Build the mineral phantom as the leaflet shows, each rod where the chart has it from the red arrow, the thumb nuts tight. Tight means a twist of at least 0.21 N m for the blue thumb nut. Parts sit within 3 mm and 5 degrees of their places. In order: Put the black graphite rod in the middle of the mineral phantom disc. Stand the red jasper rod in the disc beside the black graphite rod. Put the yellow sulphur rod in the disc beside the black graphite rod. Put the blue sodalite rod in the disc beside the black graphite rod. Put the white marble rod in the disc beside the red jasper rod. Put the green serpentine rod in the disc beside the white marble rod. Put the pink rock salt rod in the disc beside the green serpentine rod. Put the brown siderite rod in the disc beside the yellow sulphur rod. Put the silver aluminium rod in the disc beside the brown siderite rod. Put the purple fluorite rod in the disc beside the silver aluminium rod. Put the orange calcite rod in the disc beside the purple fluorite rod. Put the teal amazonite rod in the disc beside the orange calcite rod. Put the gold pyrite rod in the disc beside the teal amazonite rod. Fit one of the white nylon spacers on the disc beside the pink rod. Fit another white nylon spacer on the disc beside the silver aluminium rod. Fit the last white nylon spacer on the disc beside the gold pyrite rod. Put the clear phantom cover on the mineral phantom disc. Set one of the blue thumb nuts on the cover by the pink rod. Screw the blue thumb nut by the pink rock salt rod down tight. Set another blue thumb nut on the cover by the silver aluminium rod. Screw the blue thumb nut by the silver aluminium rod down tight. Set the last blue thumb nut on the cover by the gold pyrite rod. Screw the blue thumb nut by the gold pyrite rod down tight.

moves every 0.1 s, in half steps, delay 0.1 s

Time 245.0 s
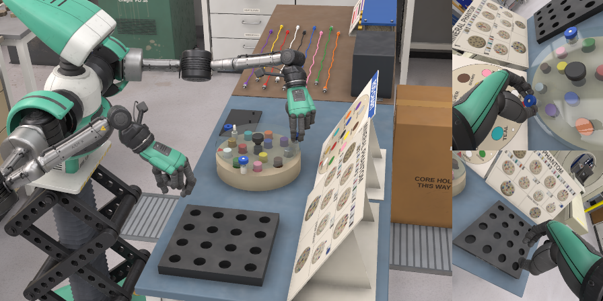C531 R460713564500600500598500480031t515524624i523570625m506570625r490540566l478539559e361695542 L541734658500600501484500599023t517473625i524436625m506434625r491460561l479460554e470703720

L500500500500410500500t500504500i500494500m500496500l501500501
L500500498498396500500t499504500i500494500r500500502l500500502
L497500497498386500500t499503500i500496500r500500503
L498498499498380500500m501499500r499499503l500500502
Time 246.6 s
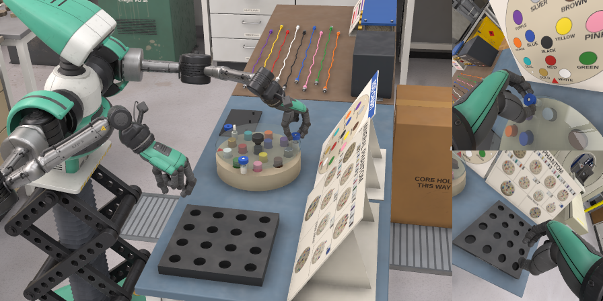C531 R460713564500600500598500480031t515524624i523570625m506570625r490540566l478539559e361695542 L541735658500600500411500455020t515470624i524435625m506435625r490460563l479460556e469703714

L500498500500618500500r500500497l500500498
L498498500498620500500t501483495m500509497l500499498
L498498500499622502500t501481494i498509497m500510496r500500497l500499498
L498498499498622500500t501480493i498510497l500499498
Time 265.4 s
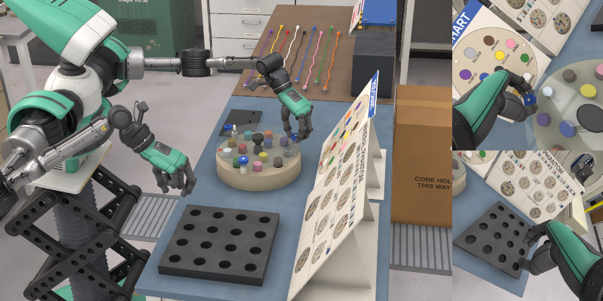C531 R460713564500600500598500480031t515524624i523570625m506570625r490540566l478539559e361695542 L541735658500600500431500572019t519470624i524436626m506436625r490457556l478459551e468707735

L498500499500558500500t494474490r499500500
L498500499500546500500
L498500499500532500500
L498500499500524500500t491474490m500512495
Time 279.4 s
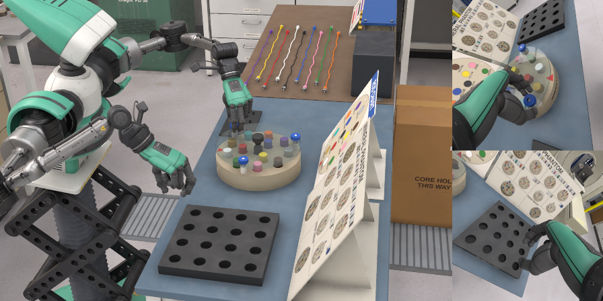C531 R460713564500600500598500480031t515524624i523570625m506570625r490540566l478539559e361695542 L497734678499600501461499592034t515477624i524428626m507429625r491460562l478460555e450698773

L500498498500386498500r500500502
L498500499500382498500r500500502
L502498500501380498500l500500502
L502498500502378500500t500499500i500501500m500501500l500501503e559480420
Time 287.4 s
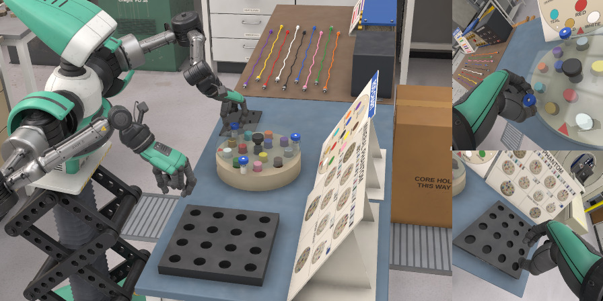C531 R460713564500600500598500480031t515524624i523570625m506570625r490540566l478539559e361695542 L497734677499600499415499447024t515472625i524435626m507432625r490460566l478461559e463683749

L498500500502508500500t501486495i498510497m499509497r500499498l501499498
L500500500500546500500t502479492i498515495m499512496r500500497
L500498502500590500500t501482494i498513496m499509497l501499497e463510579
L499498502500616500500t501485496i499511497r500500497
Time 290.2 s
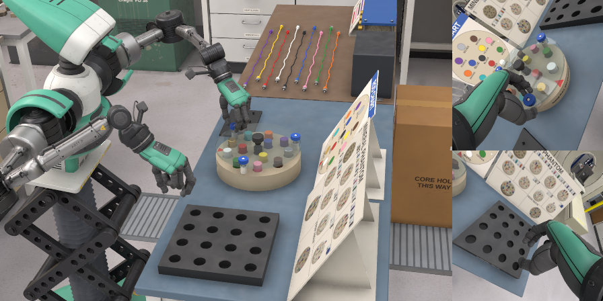C531 R460713564500600500598500480031t515524624i523570625m506570625r490540566l478539559e361694542 L496734678499600501428499570032t515477624i524430626m506430625r490459562l478461558e447689774

L502500500501382498500r500500502e544470444
L501498498501380498500i500501500r500500503
L502498500503378497500t500496501i500506500m500504501e558464406
L502496500504378499500
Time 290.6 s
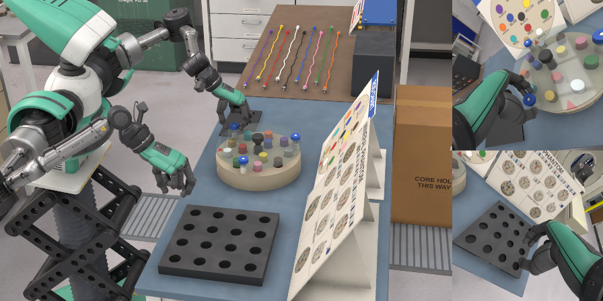C531 R460713564500600500598500480031t515524624i523570625m506570625r490540566l478539559e361695542 L496735678499600499400499497032t515477624i524431626m506430625r490460565l479461559e455685765

L500498502504436499500t500495500i500506500m500505500
L498500500502526500500t500494500i500501500m500505500
L499500504502594500500t500495499i499503499m500503499r500500499e459512579
L497498505500618500500t500490497i499506498m500505498r500500497l500499498
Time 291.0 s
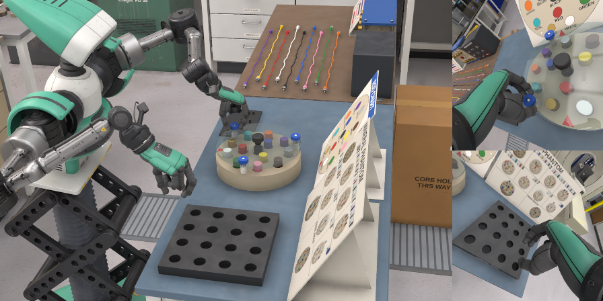C531 R460713564500600500598500480031t515524624i523570625m506570625r490540566l478539559e361695542 L497735677499600500403499476023t516472625i524435626m506434626r490460566l479461559e460683755

L499498502500620498500t501484494i498510497m499508496l501500497
L498500500500618498500t500485495r500500497l501500497
L500498500500616498500m500507497r500500497l501499498e460522548
L500496500498612500500t500485495i499511496m500508497r500500497l501500498
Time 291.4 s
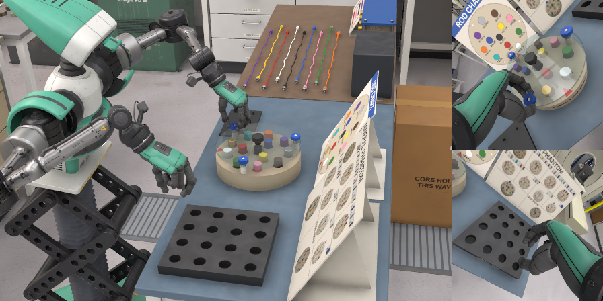C531 R460713564500600500598500480031t515524624i523570625m506570625r490540566l478539559e361695542 L496735678499600501416499554020t516470624i524435626m505435625r490460563l479461557e450688771

L500496500498608500500t500484495r500500497l500500498
L500498500498606500500r500500497l500500498
L500496498498606500500t500483495i498510497l500500498
L500496498498612500500r500499497l500499498e541512455
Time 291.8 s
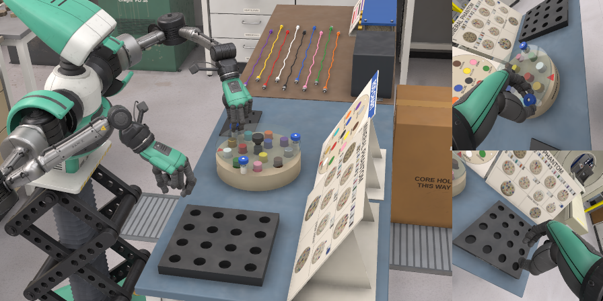C531 R460713564500600500598500480031t515524624i523570625m506570625r490540566l478539559e361695542 L497735678500600501474499597019t515470624i524436625m506436625r490460559l479460554e449691773

L500496498498618500500
L500496498500622500500
L500498498500616500500t500486496i499508498m500506498r500499499l500499499e557506411
L498498499500580500500t500495498i500503499m500502499r499500500l500500499
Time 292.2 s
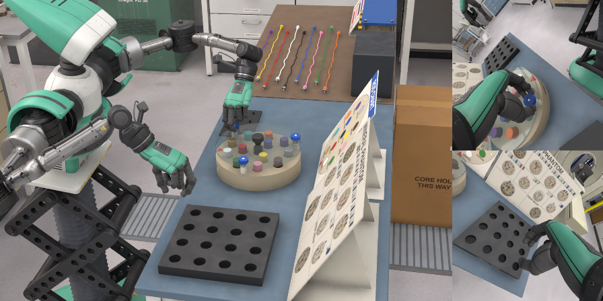C531 R460713564500600500598500480031t515524624i523570625m506570625r490540566l478539559e361695542 L497735678501600500552499586020t515471624i524436625m506436625r490459557l478459552e458694762

L498498499500530500500t500501500i500499500m500499500r500500501l500500501
L498498499502464500500i500498500m500498500l500501501
L498498500502414500500t499500500i500497500m500497500e460494567
L499498502500386500500t500501500i500497500m500497500
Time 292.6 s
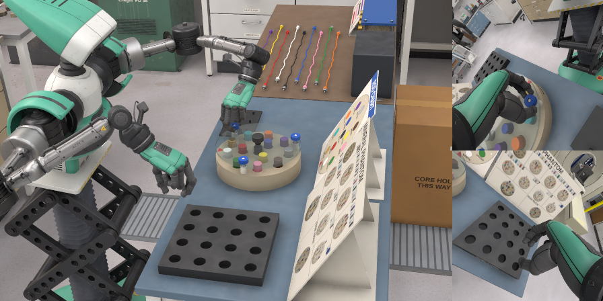C531 R460713564500600500598500480031t515524624i523570625m506570625r490540566l478539559e361695542 L497735678501600500557499582024t515474624i524435625m506435625r490459558l478460553e461694756

L499498502500380500500t501502500i500496500m500496500
L498498500500384500500e449484561
L498500500498388500500t500502500r500500502l501500502
L500500500498392499500r500501504l501502503
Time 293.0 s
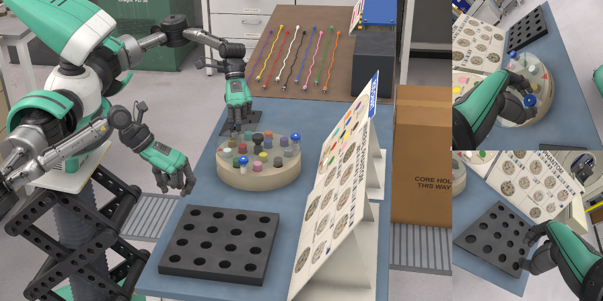C531 R460713564500600500598500480031t515524624i523570625m506570625r490540566l478539559e361695542 L497734678500600501482499598030t515476624i524431625m506431625r490459558l478460553e451692771

L500500498500394498500i500499500r500501504l501501505e486478511
L500498498501394498500m501499500r500501504
L500498498502390500500r500499503l500499503
L502498500500386498500r500500502l500500502e538470450
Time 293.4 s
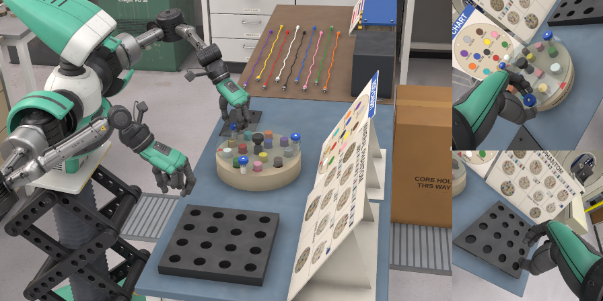C531 R460713564500600500598500480031t515524624i523570625m506570625r490540566l478539559e361695542 L496734678499600501421499561031t515476624i524430625m506430625r490460563l479461558e448688774

L502500500501382498500r500500502
L500500500501378498500t500496500i499504500m500503500l500500501
L500500500502378500500t500495500m500504500e560472396
L500498500504392499500t500495500i500505500
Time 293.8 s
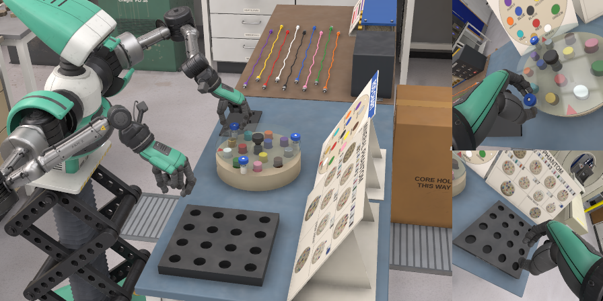C531 R460713564500600500598500480031t515524624i523570625m506570625r490540566l478539559e361695542 L496735678499600499401499484029t515475624i524432625m507431625r490460565l479461559e456683762

L500498500504434499500t500496500i500505500m500504500
Lt500501500i500499500m500504500
L499498502502496500500t500498500i499501500m500501500
Lt502486496i499506498m499505498r500500499l500500498
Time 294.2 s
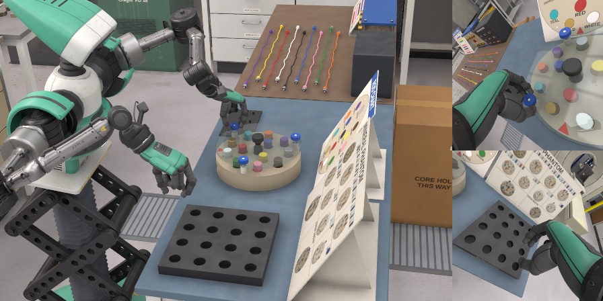C531 R460713564500600500598500480031t515524624i523570625m506570625r490540566l478539559e361695542 L497734678500600499415499448024t515473625i524433626m507434625r490460566l479461560e462681749

Lt502480494i499510497m499507497r500500497l501500497
L500500500500532502500t501484495i499509497
L502500500500578502500r500500497l501499497e470506567
L500498500500610500500r500500497
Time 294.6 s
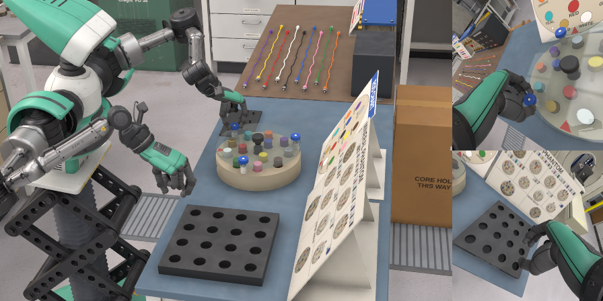C531 R460713564500600500598500480031t515524624i523570625m506570625r490540566l478539559e361695542 L496735678499600500409499460021t515470624i524434625m506435625r490460563l479461557e462681750

L498498500498620499500t502484495l500500498
L500500500498620500500t502482494i499510497m500507497r500500497l500500498e443528589
L500500498498618500500t502479493i498512497m500509497l500500498
L500498498498614500500t502478492m500509496r500499497l500499498
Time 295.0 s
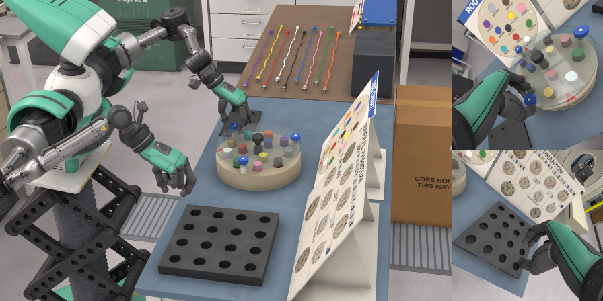C531 R460713564500600500598500480031t515524624i523570625m506570625r490540566l478539559e361695542 L496735678499600501408498539020t515470624i524435625m506435624r491460560l479460554e452685768

L498498499498610499500l500499498
L500500498498608499500
L500498498498606500500t502479493m500508497r499499499l500499499
L499498496500606500500
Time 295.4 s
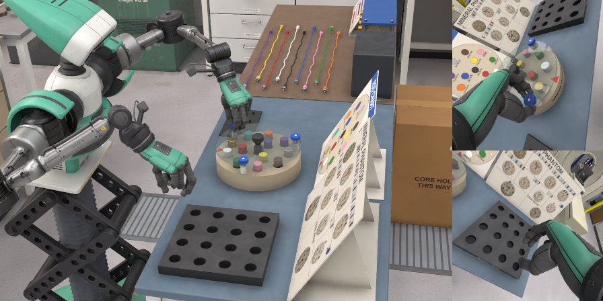C531 R460713564500600500598500480031t515524624i523570625m506570625r490540566l478539559e361695542 L497735678500600501459499591020t515470624i523435625m505435624r491459557l479459552e448690774

L497500497500612500500t502480493i499510497r499499499l500499499
L497500497500620500500m501507497r500499499
L498500499500622502500t502481494i499509497m501506498
L497498497500616502500t501485496i499507498m500504499
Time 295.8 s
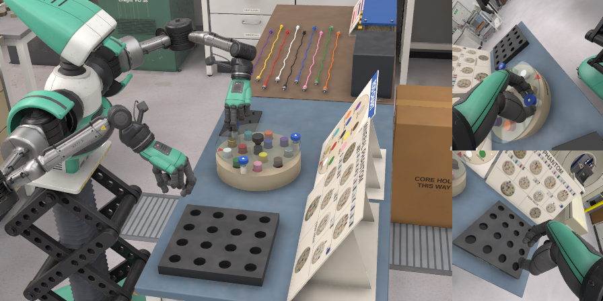C531 R460713564500600500598500480031t515524624i523570625m506570625r490540566l478539559e361695542 L497735678501600500534499594020t515471624i523436625m506436624r490458556l478458551e455694766

L495498497500576502500t500495499i500502500m499502500
L496498499502524500500t499500500i500499500m499500500
L496500501502460500500t499500500i500498500m500498500e485494530
L496500501502412500500t499500500i500498500m500497500
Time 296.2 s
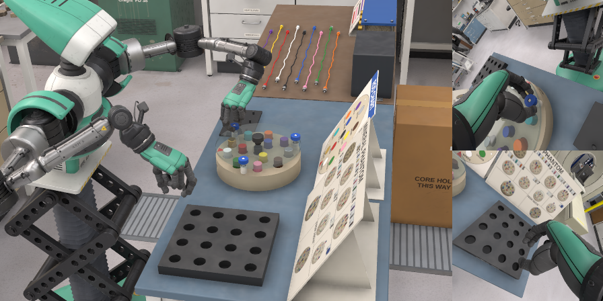C531 R460713564500600500598500480031t515524624i523570625m506570625r490540566l478539559e361695542 L497734678501600500568500574023t515473625i524435625m505436625r490458556l478458551e462696755

L497500503502386500500t500501499i500497500m500496500
L499500502500380500500t501502499i500497500e442486577
L498498500500384500500
L498500500500390500500t500502500r500501501l500501501
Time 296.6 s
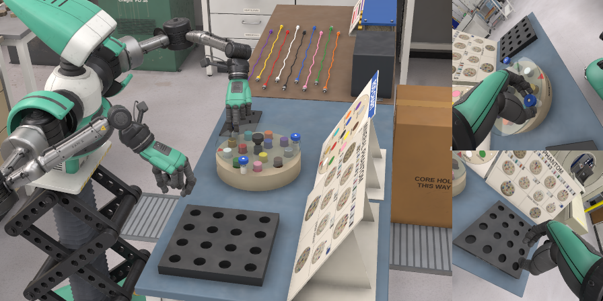C531 R460713564500600500598500480031t515524624i523570625m506570625r490540566l478539559e361695542 L497735678500600501499499600028t515475624i524432625m505432624r490458556l478458551e453694768

L498498500500392500500i500499500m501499500r500501504l500500503
L500500500500394498500i500499500l500501504e488478509
L500500500500392498500i500499500m501498500r500501507l501503504
L500500498501390498500m500499501l501502505
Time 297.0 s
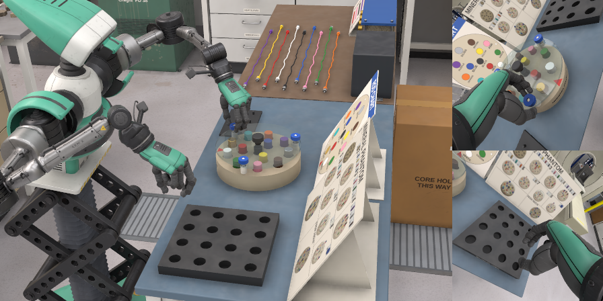C531 R460713564500600500598500480031t515524624i523570625m506570625r490540566l478539559e361695542 L496735678499600500432499573031t515477624i524430625m506431624r490459560l478459554e447691774

L500500498502384500500m500499501r500501504l500500503
L502498500502382500500r500500502l500500503e554470424
L504498499501378498500t500496500i500504500m500504500r500500502
L504498501503378497500m500505500e557472394
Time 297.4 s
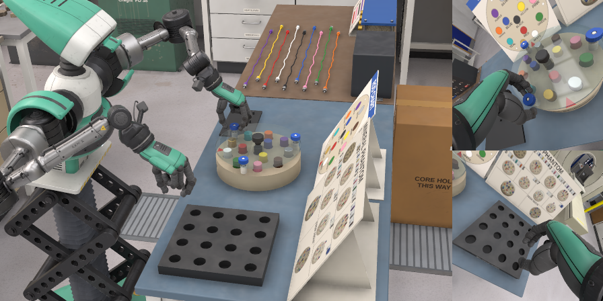C531 R460713564500600500598500480031t515524624i523570625m506570625r490540566l478539559e361695542 L496735678498600499400498504032t515477624i524430625m506430625r490460565l478460558e454686766

L500500500504412499500t500496500i500504500m500505500
L500498500504498499500t500496500i500505500m500505500
L499498502502576500500m500500499
L497498505502614500500t500499500i500499500m500500499e449518590
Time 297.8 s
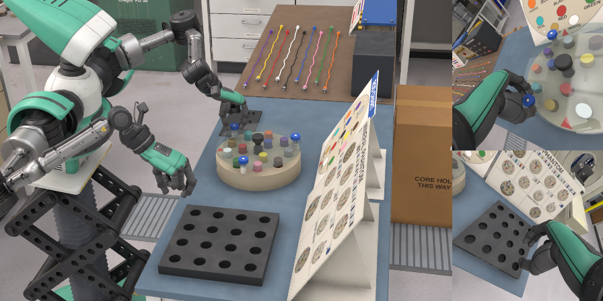C531 R461714564500600500598500480031t515524624i523570625m506570625r490540566l478539559e361695542 L497735677499600500404499471023t515472624i524435625m506434626r490460566l478461559e461683753

L497498503500620500500t501492498i499503499m500505498r500500499
L498498500500620498500t501483495i498509497m500511497r500500497l501500498
L500500498498616499500t502476492i498514496m500514495
L500500500498612499500t502478492r500500497l501499497e471518534
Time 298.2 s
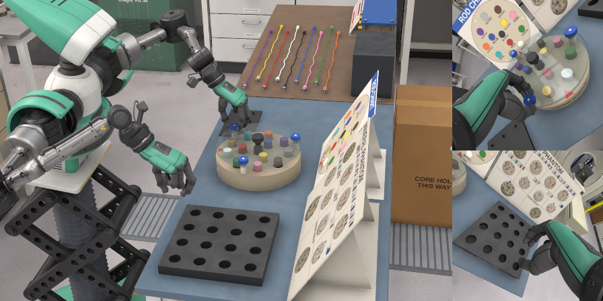C531 R460713564500600500598500480031t515524624i523570625m506570625r490540566l478539559e361695542 L496735678499600501413499549020t515470624i523435625m506435625r490460564l479461558e451688770

L500498500498608500500r500500497
L500498500500606500500t502479493i499510497m499511496r500500497l500500498
L500498498500606500500t502481494r500500497l500500498
L498498499498610500500t502481494i499509497m500510497r500500497l500500498
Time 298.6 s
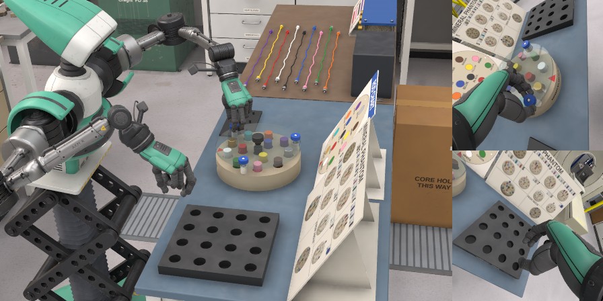C531 R460713564500600500598500480031t515524624i523570625m506570625r490540566l478539559e361695542 L497735678500600501469499595019t515471624i524437625m506436625r490460561l479460555e448691773

L500498498498616500500t501483494m500508497l500499498e550512441
L500498498500622500500t501484495i499508498r500499497l500499498
L500498498500622500500t501485496i499507498m500507497
L497498497500592500500t500493498i499503499m500503499r500500499e546502424
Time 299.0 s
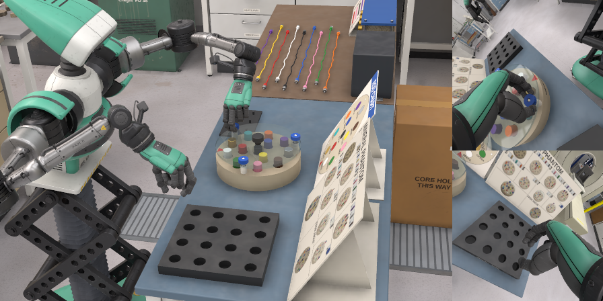C531 R460713564500600500598500480031t515524624i523570625m506570625r490540566l478539559e361695542 L497735678501600500546499589020t516471624i524437625m506436625r490459558l479459553e457694763

L497498497500546502500t499500500i499500500m500499500r500501502l500501501
L498498499502484500500t499500500i500499500
L498500500502428500500t499500500i500498500m500497500r500500501
L499500502502392500500t499500499i500497500m500497500e447490582
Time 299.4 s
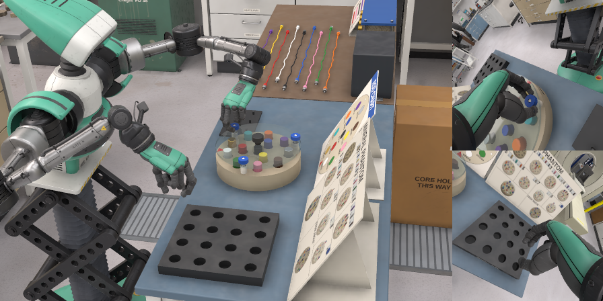C531 R460713564500600500598500480031t515524624i523570625m506570625r490540566l478539559e361695542 L497735678501600500561500579024t516474625i524436625m506435625r491460559l478460553e462695756

L497500503500380500500t500501499i500496500m500496500
L497498503500382500500t500503499i500495500m500495500r500500502l500500502
L498500500500388500500t500503500m500497500l500500503
L500498500500394500500t500502500r499499504l500500503
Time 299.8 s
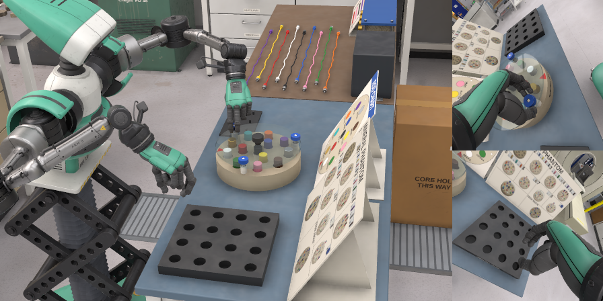C531 R460713564500600500598500480031t515524624i523570625m506570625r490540566l478539559e361695542 L496735678500600501487499599031t515476624i524431625m506430625r491460560l478460554e452693770

L500500500500394498500t500500501r500500504l500500503e481478517
L500500500500394498500r500500504
L498500500500390498500r500500502
L500498500502388500500r500500502l501500501e534472459
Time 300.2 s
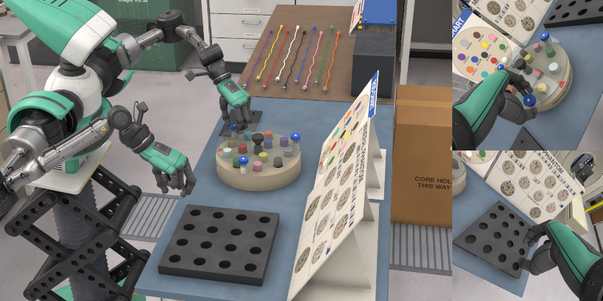C531 R460713564500600500598500480031t515524624i523570625m506570625r490540566l478539559e361695542 L496735678499600500424499565032t515477625i524430625m506430625r490460564l478460558e448689774

L502500500502382500500
L502498500502380500500t500497500i500502500m500502500l501501502
L502500500504378499500t500494500i500505500m500505500e559474402
L502498500504384499500
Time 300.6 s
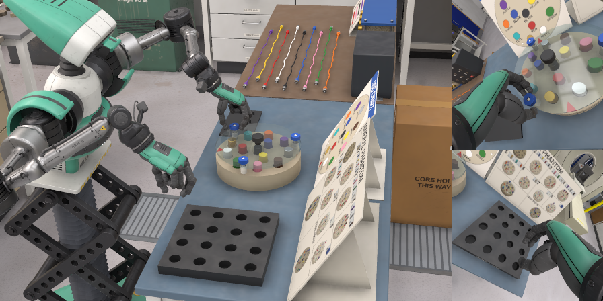C531 R460713564500600500598500480031t515524624i523570625m506570625r490540566l478539559e361695542 L496735678499600498400498491030t515476625i524431625m506431625r490460566l479461559e456684763

L500498500504420499500t500494500i500505500m500505500
L498498500504464499500t500499500i499500500m501500500
Lt501490497i499504499m500505498r500500499l500500499
Lt502481494i498508498m500509496r500500497l500500497
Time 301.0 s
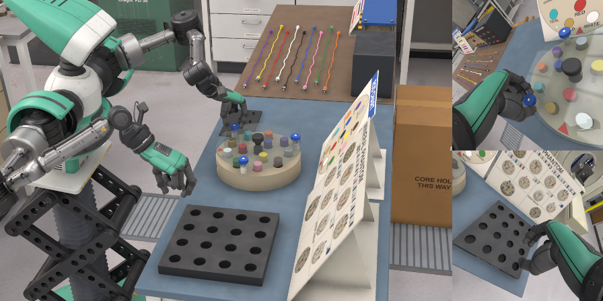C531 R460713564500600500598500480031t515524624i523570625m506570625r490540566l478539559e361695542 L497735677500600499415499448023t515472625i524434625m506433626r490460566l479461560e463682749

Lt502485495i499507498m499508497l501500497
L500500502500520500500i499508498m500508497r500500497e492494516
L500500502500564500500t501488496i499507498m500507497r500500497l501499497
L500498502500602500500i499506498m500506498
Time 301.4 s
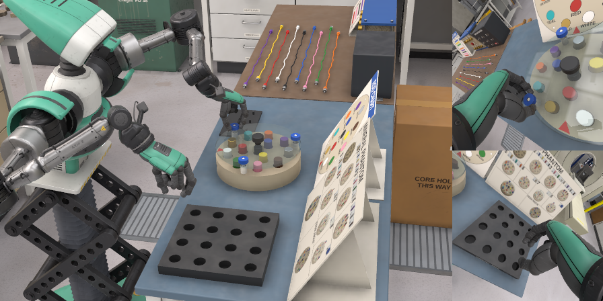C531 R460713564500600500598500480031t515524624i523570625m506570625r490540566l478539559e361695542 L497735677499600500410499455020t515470624i524435625m506435625r491460563l480461557e462682750

L500498502500618500500r500500497e447524597
L500498500500620500500t501485496i499507498m500507498r500500497l500500498
L500498500498620500500t501481494i499509498m500508497l500500498
L500498500498616500500t501479493i499510497m500509496r499499497l500500498e457522553
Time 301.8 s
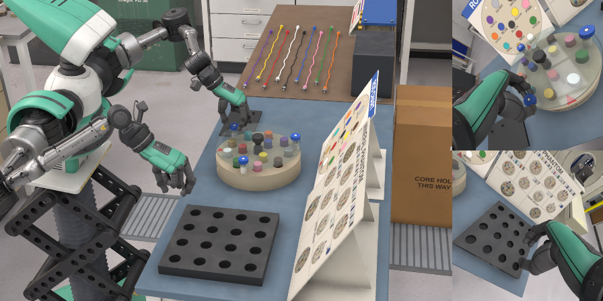C531 R460713564500600500598500480031t515524624i523570625m506570625r490540566l478539559e361695542 L496735678499600502406499533020t516470624i524435625m506435625r491460559l479460554e453685767

L500500500498610500500t501480493l500499498
L500500498498606499500m500510496
L500500498498606500500m500509497r500499499l500499499
L500498500498606500500
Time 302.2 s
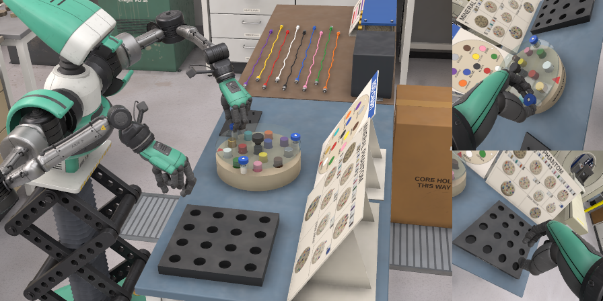C531 R460713564500600500598500480031t515524624i523570625m506570625r490540566l478539559e361694542 L497735678500600501454499589019t516470624i524436625m506436625r490459557l479459552e448690774

L500498498498612500500e541530457
L500498498498618500500t500481494r500498499l500499499
L500498498500622500500
L498498499500620500500t500483495i499507498m500507497e556506413
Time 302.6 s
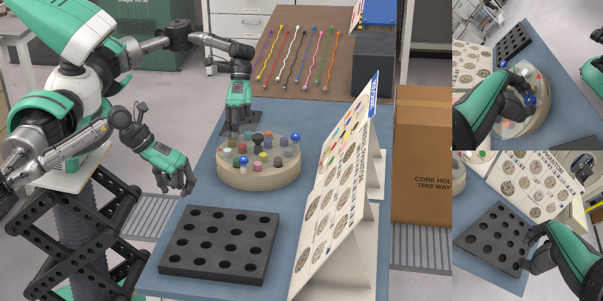C531 R460713564500600500598500480031t515524624i523570625m506570625r490540566l478539559e361695542 L497735678500600500529500596019t516470624i524436625m506436625r490458556l478458551e454695767

L498498499500588500500t500492498i499503499m500503499r500501500
L498498499t501500500i500499500m500499500l500501501
L498500499502482500500t500501500
L498500500502432500500t499501500i500498500m500498500
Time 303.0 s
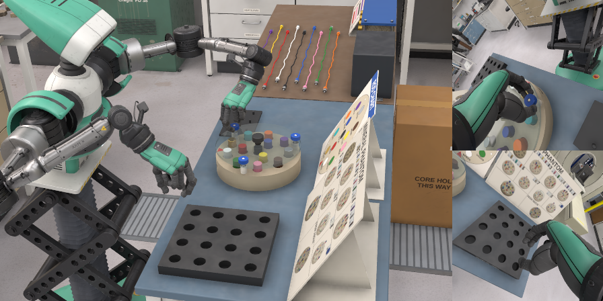C531 R460713564500600500598500480031t515524624i523570625m506570625r490540566l478539559e361695542 L497735678501600499570500572022t517472625i524435625m506435625r490458556l478459551e462696755

L498500500502402501500t499501499i500497500m500497500e454492575
L498500500500392500500t500502499i500496500m500496500
L498498500500392500500i500498500
L498500500500392500500
